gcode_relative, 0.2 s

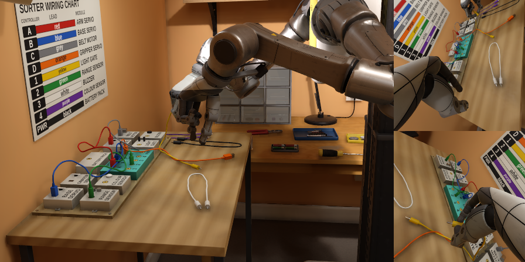R 519 85 141, 10 -8 -99, 74 67 2, 0, tips 18 40 121, 19 61 123, 7 49 68, -11 46 60. L 400 519 223, 12 12 -99, -70 71 0, 10, tips 15 -32 134, 17 -69 135, 7 -47 80, -11 -43 71. Base. Camera 215 1546 545, 17 -94 -28, -99 -17 -4

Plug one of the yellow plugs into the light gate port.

T1 G91 G1 X36.2 Y-12.1 Z-0.3 A-7.4 B-6.7 C-3.4 S0.5
T2 G91 G1 X0.0 Y0.0 Z0.0 A0.0 B0.0 C0.0 S10.3
